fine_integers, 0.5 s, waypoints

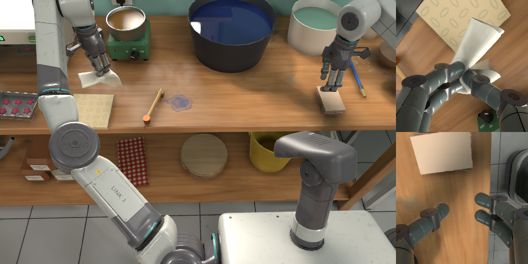R 669 -184 988, 0 0 -100, -100 3 0, 30, tips 0 -24 146, 12 23 147, -12 23 146. L 718 513 995, 0 0 -100, 74 67 0, 0, tips 0 9 146, 12 -5 147, -12 -4 147. Camera -6 238 1715, 56 -3 -83, -3 -100 2
66877,-18438,98801,21886,-22502,-36,3022,0,-2431,14554,1151,2301,14669,-1152,2301,14639,71848,51294,99547,12715,28714,2,0,0,873,14578,1151,-464,14687,-1152,-386,14717

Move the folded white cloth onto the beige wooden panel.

66876,-18430,98802,21884,-22500,-27,3032,0,-2432,14573,1152,2343,14646,-1151,2327,14657,66234,57412,92411,12714,28715,1,0,0,-282,14076,1151,423,14289,-1152,586,14307
